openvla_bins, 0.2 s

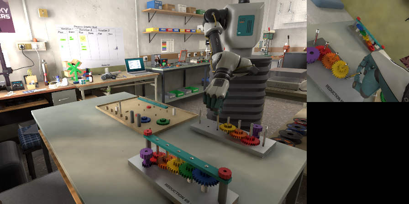R 240 50 689, -4 96 27, -57 20 -80, 0, tips 17 35 106, 19 53 107, 7 45 65, -10 42 58, -22 41 53. Base. Camera 1160, -3 -95 -30

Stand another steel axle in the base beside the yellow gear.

128 128 128 128 128 128 1 128 128 128 128 128 128 128 128 128 128 128 128 128 128 128 128 128 128
